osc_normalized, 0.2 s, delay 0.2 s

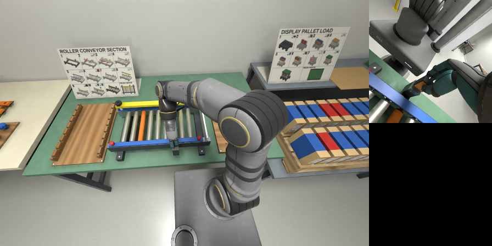R 269 176 958, 1 -2 -100, -100 3 -1, 13, tips 13 26 104, 20 51 106, 5 52 105. Base. Camera 11 154 1466, 57 -4 -82, -7 -100 0

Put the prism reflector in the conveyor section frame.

[0.002, 0.002, -0.002, 0.000, 0.000, 0.000, 1.00, 0.000, 0.000, 0.000, 0.000, 0.000, 0.000, 0.000, 0.000, 0.000, 0.000, 0.000, 0.000]
